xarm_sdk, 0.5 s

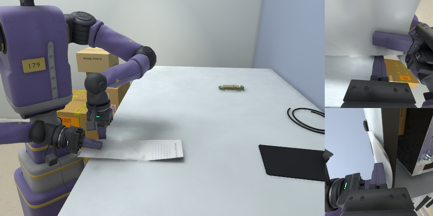R 313 52 763, 69 69 -20, -14 -14 -98, 0. L 277 88 763, -5 5 -100, -75 -67 0, 0. Camera 943 -249 1176, -69 61 -40, 66 75 1
right.set_servo_cartesian([313.4, 52.4, 762.6, -101.7, -0.1, -45.2])
right.set_gripper_position(0)
left.set_servo_cartesian([277.0, 88.3, 763.3, 179.9, 3.9, -48.2])
left.set_gripper_position(0)

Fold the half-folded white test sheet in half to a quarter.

right.set_servo_cartesian([315.6, 49.1, 760.8, -102.1, 0.0, -45.3])
left.set_servo_cartesian([278.4, 94.9, 786.0, 179.8, 4.0, -45.9])
left.set_gripper_position(4)
